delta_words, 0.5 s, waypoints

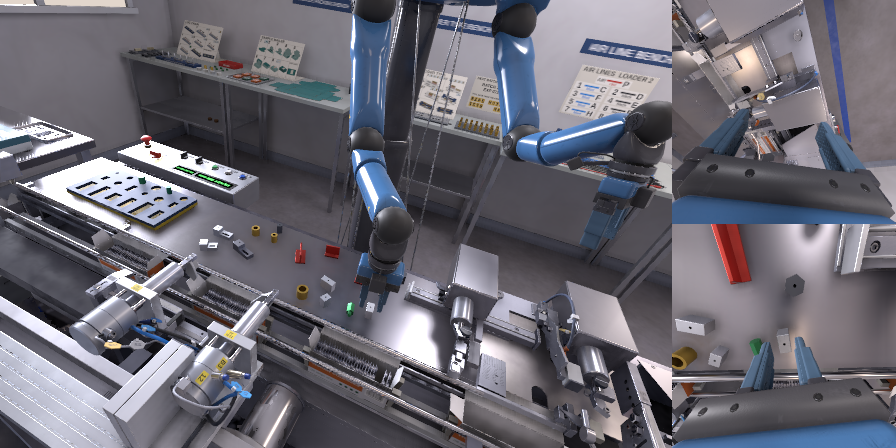R 157 578 513, 0 100 0, 97 0 -25, 31. L 584 338 526, 2 98 -21, 82 10 56, 94. Base. Camera 1523, 7 58 81, 99 -12 0

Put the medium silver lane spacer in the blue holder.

R right 1 down 20 away 1 cw 1 L right 0
